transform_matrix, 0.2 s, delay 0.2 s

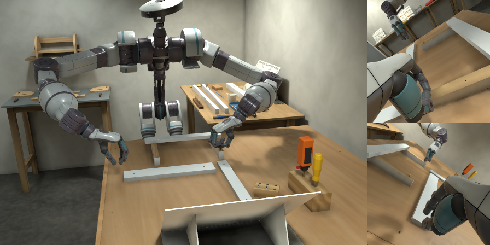R 738 -271 879, 0 20 -98, 0 98 20, 8, tips 22 44 154, 30 73 155, 6 72 154. L 633 212 841, 1 -10 -100, -12 99 -10, 0, tips 23 -49 132, 28 -65 134, 9 -54 92. Base. Camera 2153 -198 1496, -94 15 -31, 16 99 -3
right matrix: -1.000 0.002 0.004 0.738 0.003 0.980 0.197 -0.271 -0.003 0.197 -0.980 0.879; gripper: 0.008; thumb: 0.022 0.044 0.154; index: 0.030 0.073 0.155; middle: 0.006 0.072 0.154
left matrix: -0.993 -0.120 0.009 0.633 -0.120 0.988 -0.097 0.212 0.003 -0.098 -0.995 0.841; gripper: 0.000; thumb: 0.023 -0.049 0.132; index: 0.028 -0.065 0.134; middle: 0.009 -0.054 0.092
base: 0.000 0.000 0.000

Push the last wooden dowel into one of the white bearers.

right matrix: -1.000 0.003 0.003 0.739 0.003 0.980 0.197 -0.271 -0.002 0.197 -0.980 0.879; thumb: 0.021 0.044 0.154
left matrix: -0.993 -0.120 0.007 0.635 -0.121 0.988 -0.098 0.215 0.004 -0.098 -0.995 0.836; thumb: 0.026 -0.066 0.123; index: 0.031 -0.049 0.125; middle: 0.009 -0.054 0.088
